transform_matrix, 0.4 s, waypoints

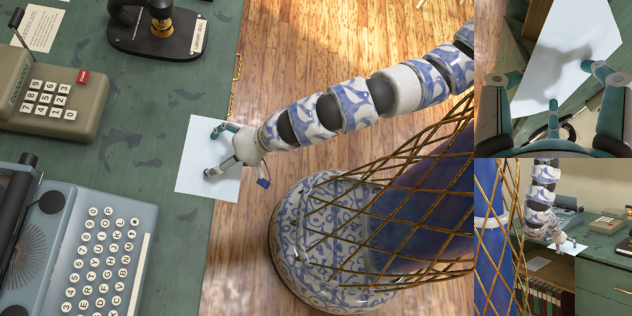R 550 43 778, 54 -1 -84, 84 -1 54, 83, tips 0 -38 146, 48 29 146, -47 28 146. Camera 575 457 1664, -6 -43 -90, -99 -11 12
matrix: 0.018 0.843 0.537 0.550 1.000 -0.015 -0.010 0.043 -0.001 0.537 -0.843 0.778; gripper: 0.083; thumb: 0.000 -0.038 0.146; index: 0.048 0.029 0.146; middle: -0.047 0.028 0.146

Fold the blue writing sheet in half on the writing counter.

matrix: 0.018 0.957 0.291 0.551 1.000 -0.017 -0.007 0.044 -0.002 0.291 -0.957 0.782; gripper: 0.069; thumb: 0.000 -0.038 0.147; index: 0.044 0.021 0.148; middle: -0.044 0.022 0.149
